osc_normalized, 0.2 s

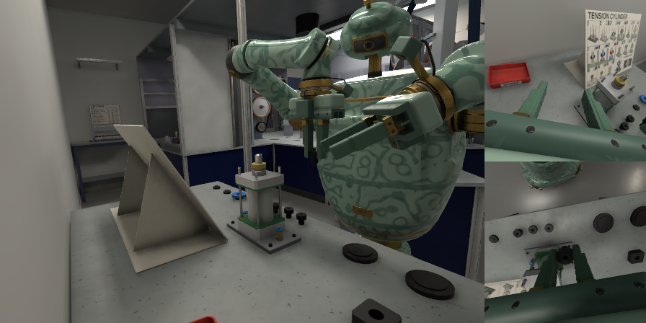R 406 0 1035, 1 0 -100, 8 100 1, 24. L 536 118 1071, 61 -66 -43, -74 -68 0, 56. Base. Camera 893 317 1125, -64 -74 -18, -75 66 -5

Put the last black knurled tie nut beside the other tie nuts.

[-0.029, 0.021, -0.282, 0.000, 0.002, -0.266, 1.00, 0.000, 0.000, 0.000, 0.000, 0.000, 0.000, -0.01, 0.000, 0.000, 0.000]
